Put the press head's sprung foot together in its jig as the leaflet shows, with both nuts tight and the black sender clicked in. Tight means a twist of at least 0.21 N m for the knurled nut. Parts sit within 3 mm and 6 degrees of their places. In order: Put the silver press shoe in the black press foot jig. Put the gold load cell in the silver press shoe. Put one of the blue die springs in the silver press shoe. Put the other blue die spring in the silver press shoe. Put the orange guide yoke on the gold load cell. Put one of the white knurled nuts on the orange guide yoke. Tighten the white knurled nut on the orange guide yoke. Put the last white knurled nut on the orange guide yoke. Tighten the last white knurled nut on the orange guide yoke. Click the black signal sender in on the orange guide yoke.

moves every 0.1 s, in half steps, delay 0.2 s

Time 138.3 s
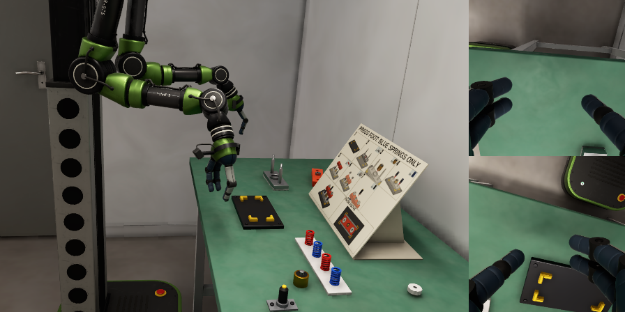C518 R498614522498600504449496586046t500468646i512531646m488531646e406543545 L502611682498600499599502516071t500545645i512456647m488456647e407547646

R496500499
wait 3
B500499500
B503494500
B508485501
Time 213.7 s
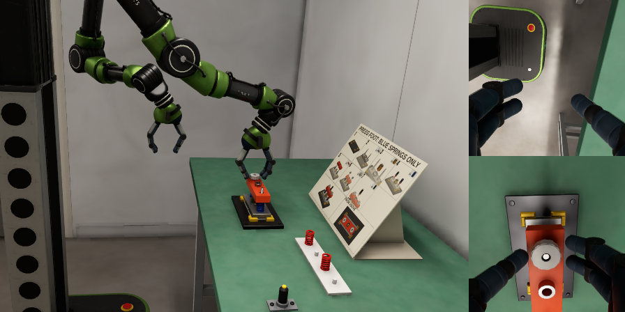C518 R524615566505600503594494534038t500472645i512527647m488527647e463527538 L449606590495600499599505516049t500534645i512467647m488467647e368543643

R499500496498360498500
R500500498498360498500t500501500i500499500m500499500
R500500498498372498500t500505500i500495500m500495500
R500500498498390498500
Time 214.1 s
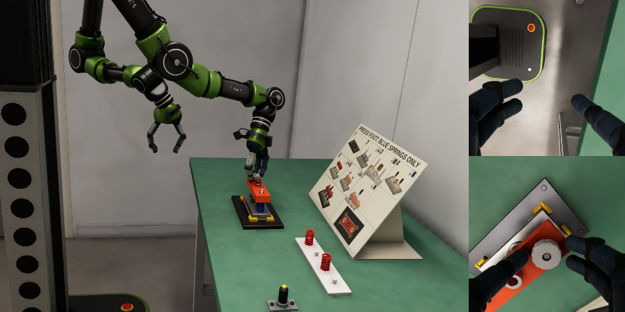C518 R524616565501600506535494593038t500472645i512527647m488527647e458530540 L449606590495600499599505516049t500534645i512467647m488467647e368543643

R499500496497424497500t500505500i500495500m500495500
R500500498500460498500t500505500i500495500m500495500
R500500498500486498500t500505500i500495500m500495500
Rt500500501i500495500m500495500
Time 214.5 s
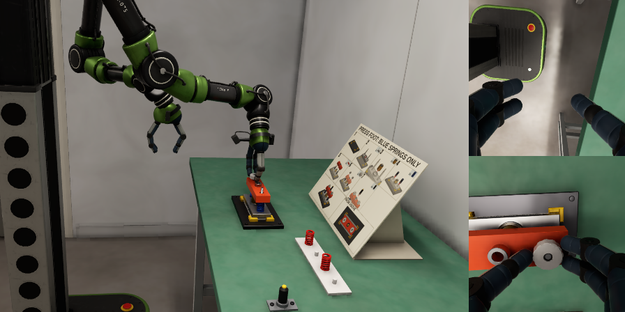C518 R524616565498600505475495597027t500478645i512522647m488522647e449535538 L449606590495600499599505516049t500534645i512467647m488467647e368543643

Rt500501500i500499500m500499500
Rt500511496i500492497m500492497
R498498498500518500500t500521490i500485494m500485494
R498498498500544500500t500527487i500480492m500480492
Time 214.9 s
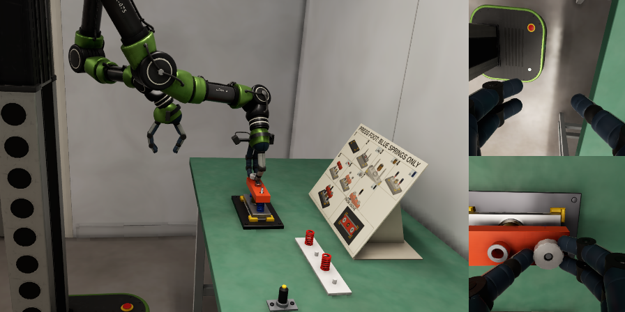C518 R524616565498600504472495596023t500479646i512519647m488519647e448536538 L449606590495600499599505516049t500534645i512467647m488467647e368543643

R498498500500580500500t500525488
R496498501500608500500i500480492
R496498501500628500500
R496498501500634500500
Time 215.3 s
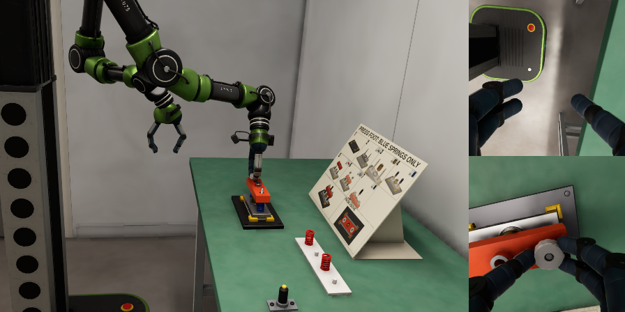C518 R524616565500600505503495600019t500482644i512518646m488517646e451534539 L449606590495600499599505516049t500534645i512467647m488467647e369543643

R496498501498638500500
R497498503498638500500
R497496503500638502500
R498496502502638500500
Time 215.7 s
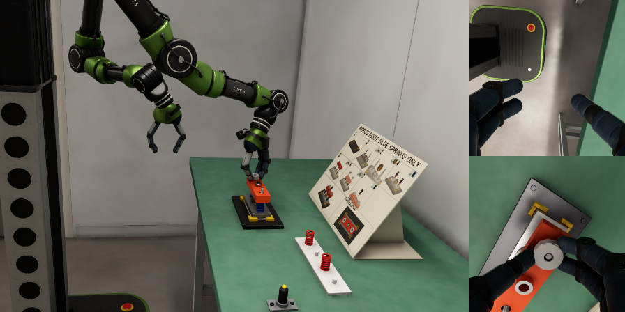C518 R524616565504600503575495566019t500481645i512518646m488517646e461528541 L449606590495600499599505516049t500534645i512467647m488467647e369543643

R498498502502638500500
R501498504502638500500
R500498502502638502500
R500498502502638500500
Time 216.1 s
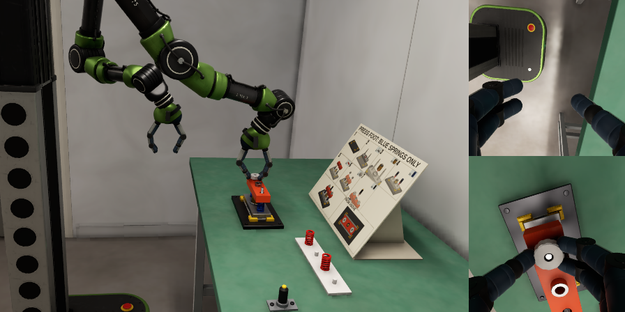C518 R523616566505600498597494478019t500481644i512518646m488517646e461529535 L449606590495600499599505516049t500534645i512467647m488467647e368543643

R502498502502638500500
R502498502502638498500
R502498500502640498500
R502498500502640498500
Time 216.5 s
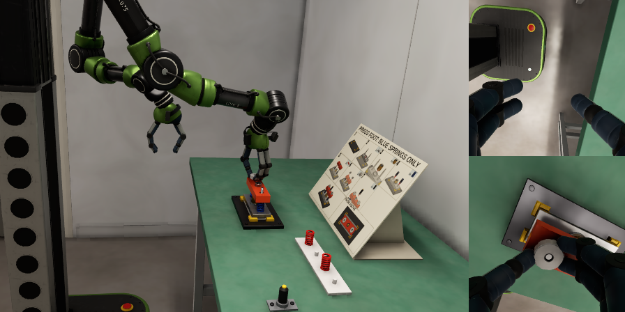C518 R523616566502600495558494419019t500481645i512518646m488517646e455534530 L449606590495600499599505516049t500534645i512467647m488467647e368543643

R502498498502628498500
R500498500502608498500m500479491
R498498500502576498500i500484493
R498498500502542498500
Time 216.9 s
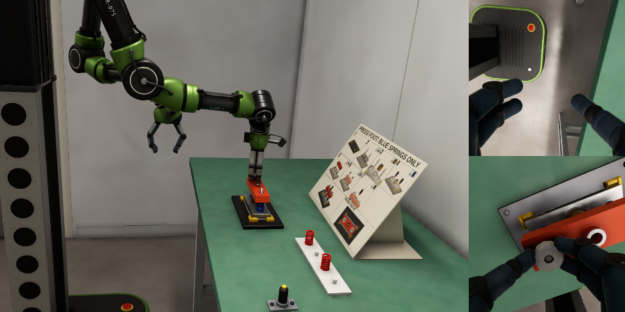C518 R524616566498600494481494402018t500482644i512516646m488519647e443541526 L449606590495600499599505516049t500534645i512467647m488467647e368543643

hold
hold
hold
R496496501t500516493i500490496m500484494
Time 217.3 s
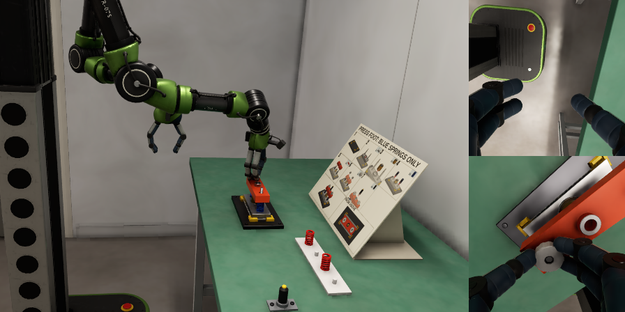C518 R524616566497600495458495409018t500482644i512515645m488519647e438542525 L449606590495600499599505516049t500534645i512467647m488467647e369543643

R496494501t500505499i500497499m500495499
Rt500499500i500501500m500501500
R496490501t500498500i500502500m500502500 L496500501500498500500
R496474499t500497500i500503500m500502500 L488500513500488500500
R495454495500498498500t500501499i500499499m500499499 L477500525500474500500
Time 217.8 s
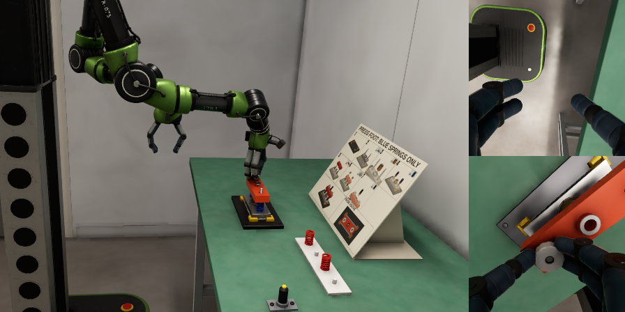C518 R524616566497600495458495410022t500480645i512517646m488522647e438542525 L449606590495600499599505516049t500534645i512467647m488467647e368543643

R488438480500484498500t500495500i500506500m500505500 L461500547500452500500
R475434460500468498500t500493501i500509501m500507500 L446500565500432500500
R461444433500442500500t500492501i500509501 L435502579500418500500
R447456407500422500500 L430502585502410500500
